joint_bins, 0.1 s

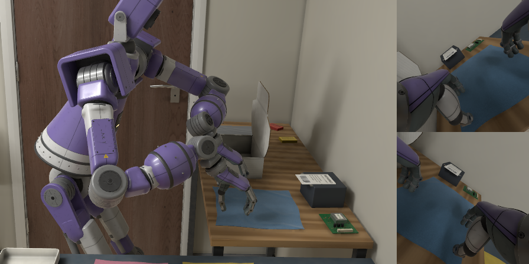R joints 38 42 -33 121 25 -75 36, 463 -170 43, 3 1 -100, 99 16 3, 51, tips 15 15 124, 21 80 126, 4 81 125, -12 81 122. L joints 87 23 -97 116 26 -96 105, 429 5 41, 3 1 -100, -99 -16 -3, 52, tips 15 -14 124, 21 -80 125, 4 -81 126, -12 -81 122. Torso joints 475. Base. Camera 539 -1510 748, -14 93 -33, 98 17 6

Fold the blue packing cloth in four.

126 128 127 127 127 129 128 137 128 128 128 128 128 128 128 128 128 128 128 128 126 129 128 127 127 130 128 139 128 128 128 128 128 128 128 128 128 128 128 128 128 128 128 128
